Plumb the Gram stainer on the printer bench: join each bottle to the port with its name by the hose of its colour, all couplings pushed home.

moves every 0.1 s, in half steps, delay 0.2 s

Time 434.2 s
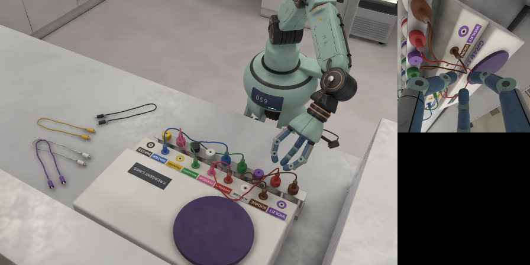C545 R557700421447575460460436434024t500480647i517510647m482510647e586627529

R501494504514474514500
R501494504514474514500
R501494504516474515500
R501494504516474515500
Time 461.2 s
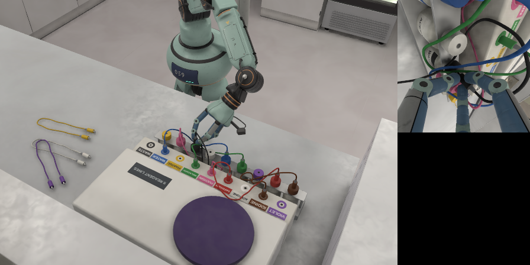C545 R500725468437570467437428470011t500485647i512503648m488505648e515645564

hold
R500506500
R500506500
R500500500
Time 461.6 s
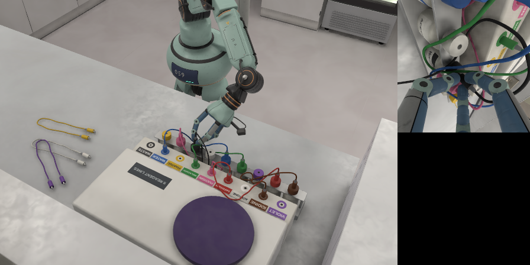C545 R500725468437570467437428470011t500485647i512503648m488505648e515646564

hold
hold
hold
hold
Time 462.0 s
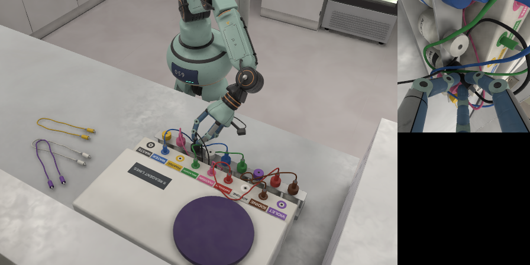C545 R500725468437570467437428470011t500485647i512504648m488505648e515646564

hold
Ri494499497m506499497
Ri506503499m494504500
hold
Ri506504499m494504499
Ri505504501m497502500
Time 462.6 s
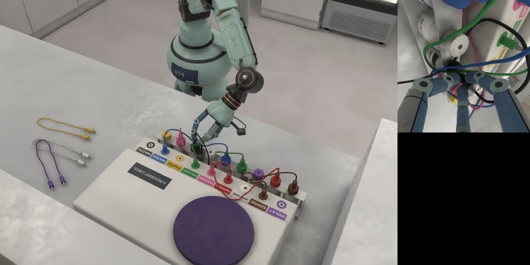C545 R500726468437570467437428470014t500485647i514504647m486506648e515646564

Ri501503500m500501499
hold
Ri499501500
Ri499501500
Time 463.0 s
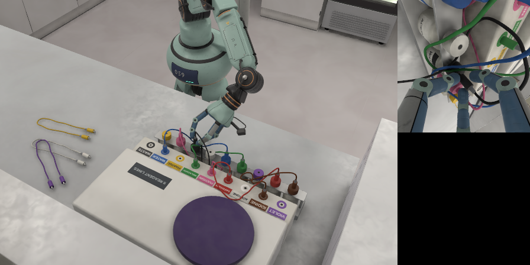C545 R500726468437570467437428470021t500485647i518508647m482509648e515646564

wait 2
R499496499503500497500t500495500i501501500
R499490499506500491500
R496486499507500490500t500496500
R496484499507500490500
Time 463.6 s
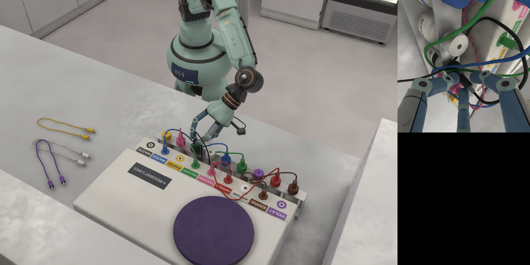C545 R500725468438571468436430469022t500482647i517510646m483509647e515646564

R499490499506500494500
R499496499503500497500
hold
hold
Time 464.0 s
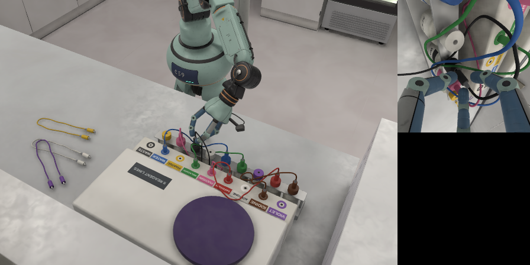C545 R500723468442576471432435466024t500480647i518510647m483509647e513645564

Ri494497501m506497500
Ri491495497m511494496
Ri490494497
Ri489493495m512494494
Ri490494495m512494493
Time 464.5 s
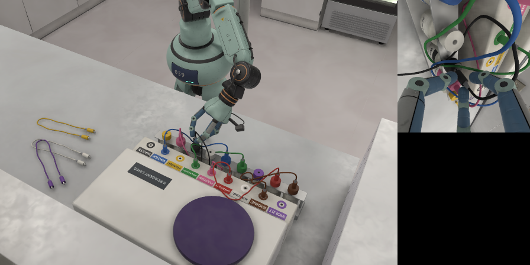C545 R500722468442577471431436466018t500480647i514508647m487507647e513645564

Ri489495494m512494492
Rm511496493
Ri489498494
Rm510499495
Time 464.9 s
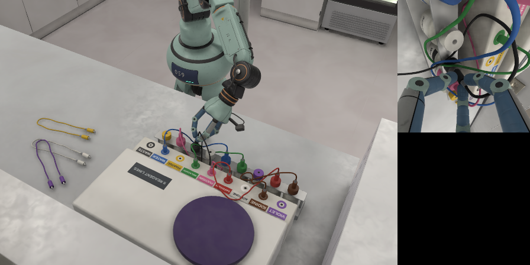C545 R500722468442576471431436466009t500480646i510503645m492502644e513645564

hold
hold
Ri506503500m494503500
hold
Ri506503499
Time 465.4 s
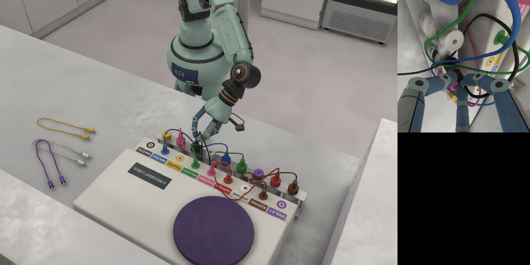C545 R500722468442576471431436466009t500480646i510503644m493502643e513645564

R500500500i506503499m494503499
Ri503503501m495504502
Ri501503503m497504503
Ri498501502m501502502
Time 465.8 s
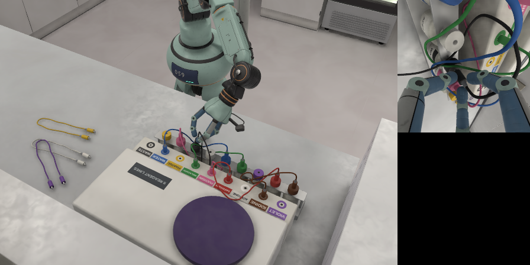C545 R500723468442576471431436466018t500480646i515506643m487505643e513645564

Ri498501502m501501502
hold
hold
hold
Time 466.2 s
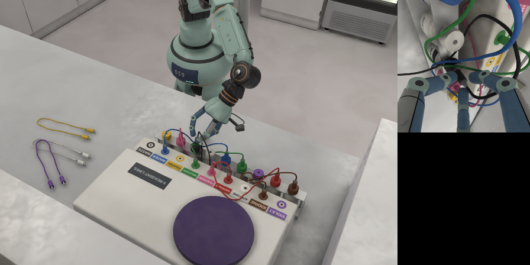C545 R500723468442576471431436466021t500480647i516508645m485508645e513645564

R503500500i502501500m498502500
R506498503
R507498504
R506498503
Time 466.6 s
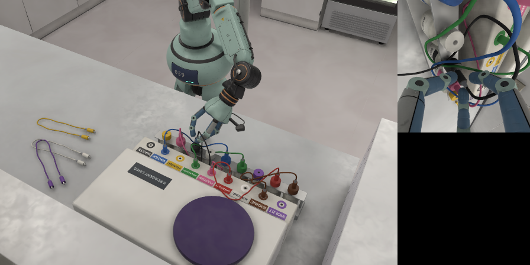C545 R500722468442576471431436466022t500480647i516509646m484509646e513645564

R504500501
hold
hold
Ri494497501m506497501
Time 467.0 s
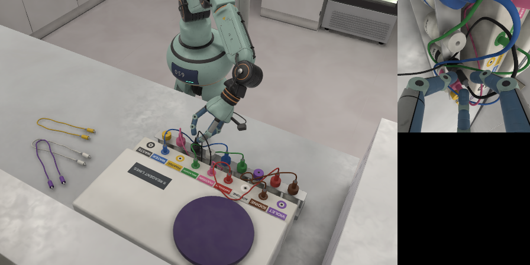C545 R501722468442576471431436466024t500480647i517510646m483510646e514644565

Ri491495497m508495498
Ri490495497m509495497
Ri489494495m510494495
Ri491495496m509495496
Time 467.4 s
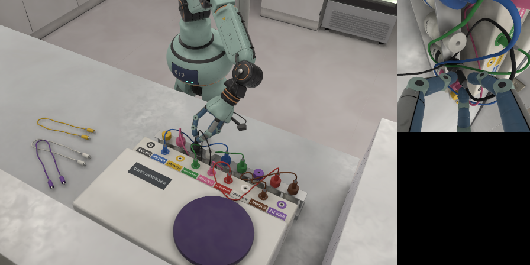C545 R501722468442576471431436466016t500480647i512507646m488507646e514644565

Ri490495495m509495496
Ri489496494m510496496
hold
Ri490498495m510498496
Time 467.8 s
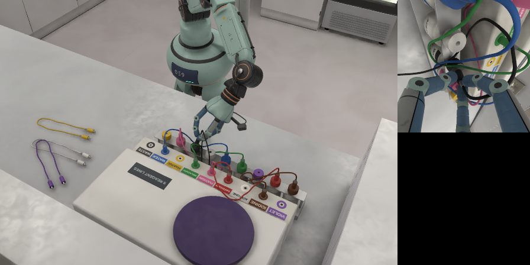C545 R501722468442576471431436466008t500480647i507502644m491503644e514644565

hold
hold
R499500499501500499500
R496500499503500494500
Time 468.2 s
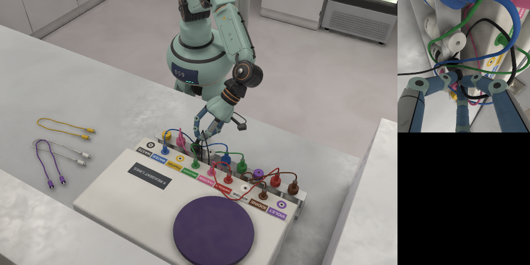C545 R501722468442576471431436466007t500480647i506501643m492502644e514644565

R494500497504500493500
R500500500500500500500
hold
hold
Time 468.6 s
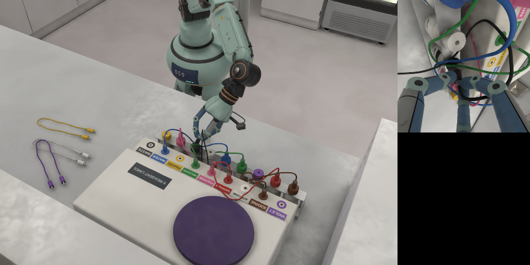C545 R501722468445579473429438465005t500479647i504501642m495503644e513644564

hold
hold
hold
Ri502502503m498502503
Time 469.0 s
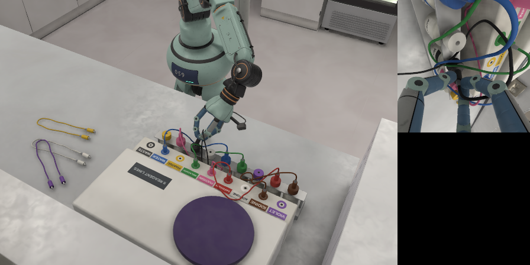C545 R501722468444578472430437466005t500478647i504501642m495503644e513644565

Ri510507505m492505503
hold
Rm492503501
Rm495502501
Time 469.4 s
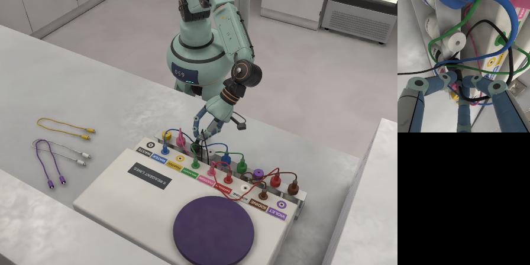C545 R501722468444578472430437466011t500479647i508504645m491506646e513644565

Rm498501500
Rm501500500
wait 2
R500502500
R497504500
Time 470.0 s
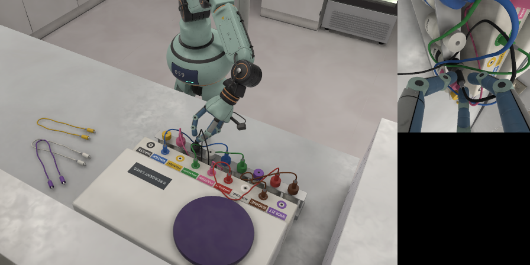C545 R501722468444578472430437466018t500480647i513508647m486508647e513644565

R497506500
R497506500
R499506501
R500506500
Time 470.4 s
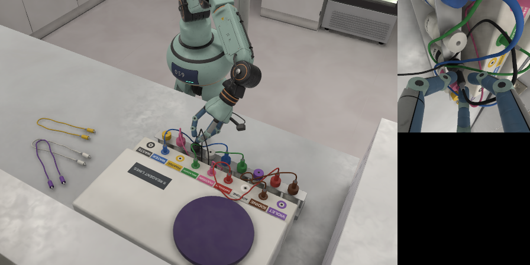C545 R501723468444578472430437466018t500480647i513508647m487508647e513644564

R499504499
hold
R500502500
hold
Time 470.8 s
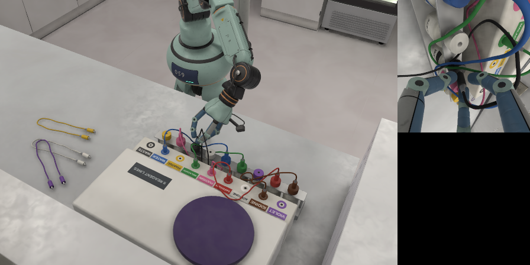C545 R500724468444578472430437466018t500480647i513508647m487508647e513645564

hold
hold
Rt500508501i491494496m509495497
hold
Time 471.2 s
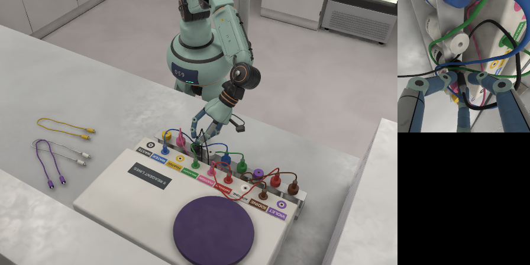C545 R500724468444578472430437466018t500480647i513508647m487508647e513645564

Rt500510500i491495497m509495497
Rt500512498i491495496m509494496
Rt500514496i490495496
Rt500517493m509493495
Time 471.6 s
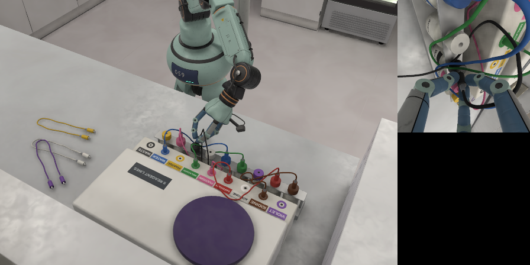C545 R501724469444578472430437466010t500484649i509505646m490506647e513645564

Rt500521490i491494495
Rt500523487i492493495
Rt500523487
hold
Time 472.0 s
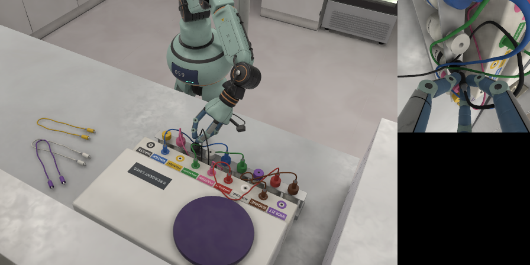C545 R501724469444578472430437465009t500487649i509507647m490508647e513645564

hold
hold
R500498500503500497500
R499496499504500493500
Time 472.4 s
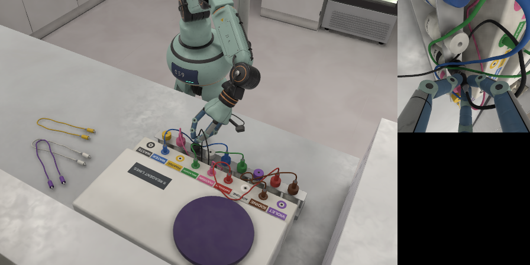C545 R500724468444578472430437466009t500489648i509509647m490510648e513645564

R497494497507500490500
R497492497510500487500
R496492496511500483500
R493494496512502481500
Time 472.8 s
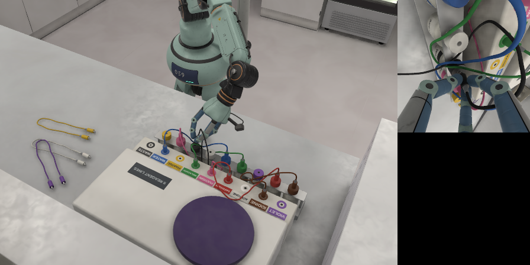C545 R500723468448582475427443463009t500489648i509509647m490510648e512645564

R493496496512502481500
R493498496512500481500
R494498497512500481500
R494498497512500481500
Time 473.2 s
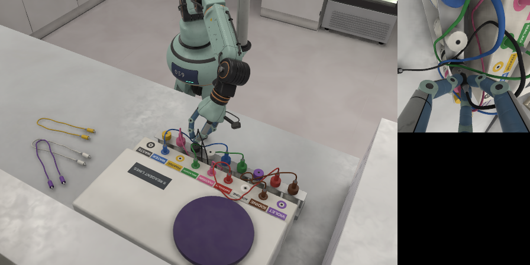C545 R499722468460590484420457459009t500490648i509509647m490511648e508647562

R494502497510500484500
R496502496507500490500
R497500497504502493500
R499500499503502494500
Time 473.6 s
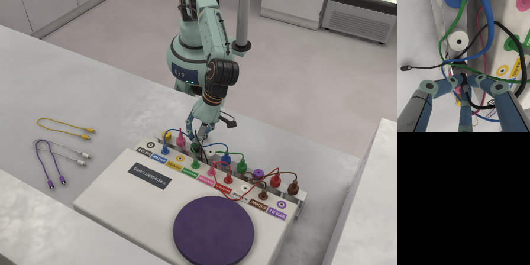C545 R498722467472596492415471456009t500490648i509509647m490511648e504653558

hold
hold
hold
R500502500501500499500
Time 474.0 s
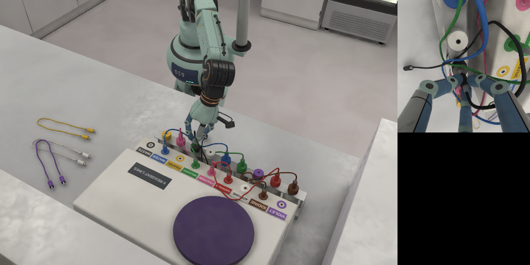C545 R498722467474596493414474456009t500490648i509509647m490511648e504654557

R503502500503500497500
hold
R500502500
hold
R500502500
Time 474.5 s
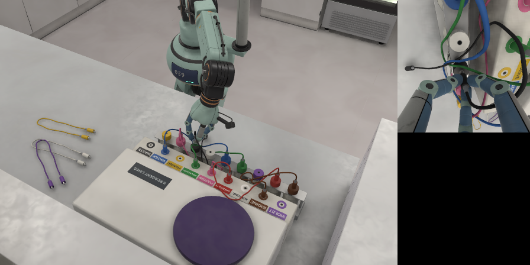C545 R498723467476597494414476456009t500490648i509509647m490511648e504656557

R500504500
R500504500
R499504499
R500504500
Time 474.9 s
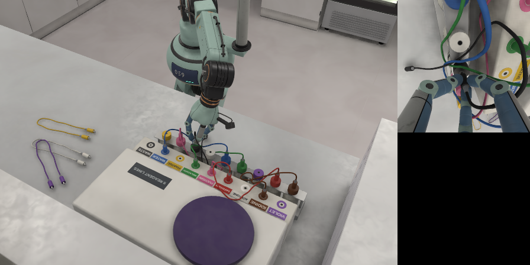C545 R498723467476597494414476456009t500490648i509509647m490511648e504656557

R500504500
R500506500
hold
R500506500
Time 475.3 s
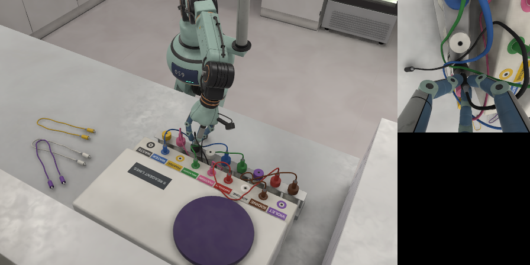C545 R498724467476597494414476456009t500490647i509509647m490511648e504656557

R500508500
R500500500
hold
hold
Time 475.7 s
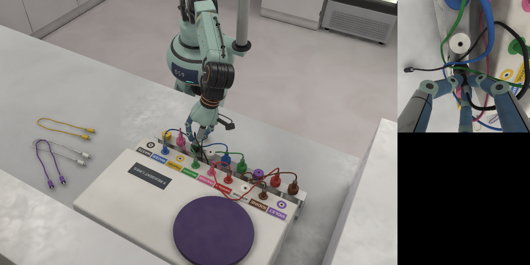C545 R499724467476597494414475456009t500490647i509510647m490511648e504656557

hold
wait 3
R499500499
R499502499
R500504500
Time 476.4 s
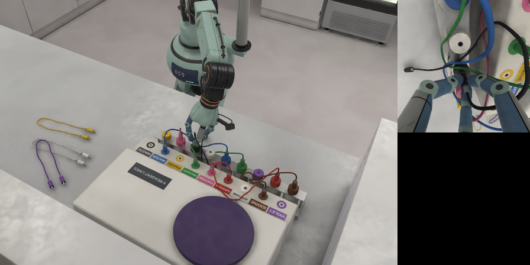C545 R498724467476597494414476456009t500490647i509510647m490511648e504656557

R500508500
R499510499
R499512499
R500512500
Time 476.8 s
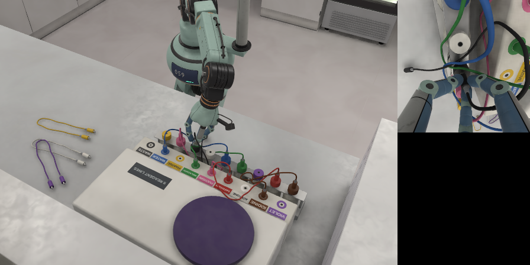C545 R498724467476597494414475456009t500491647i509510647m490511648e504656557

R500514500
R499514499
R499514499
R499514499
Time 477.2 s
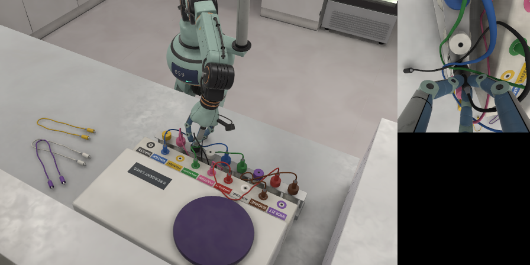C545 R499725467476597494414475456009t500492646i509510648m490512648e504656557

hold
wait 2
R500514500
R501514501
R501514501
